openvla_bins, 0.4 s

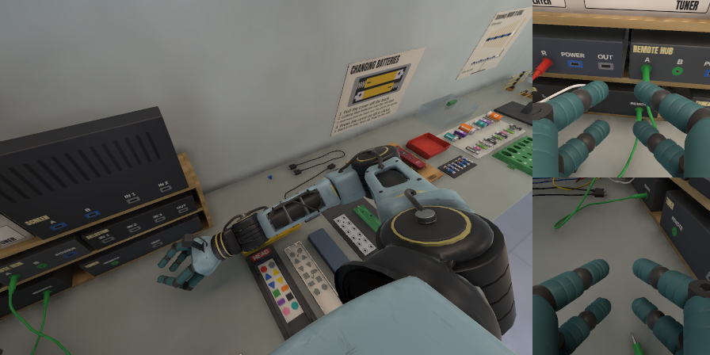R -229 224 515, -88 46 11, -28 -69 67, 17, tips 18 -17 131, 19 17 131, -19 17 131, -19 -17 131. L -498 271 350, -55 -35 76, 82 -41 40, 19, tips 19 18 131, 19 -18 131, -19 -18 131, -19 18 131. Base. Head -40 46. Camera 1418, 0 -70 -72

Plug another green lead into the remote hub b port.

150 129 158 126 94 99 39 128 128 128 128 128 128 128 128 128 128 128 128 128 128 128 128 128 128 43 128 128 128 128 128 128 128 128 128 128 128 128 128 128 128 128 128
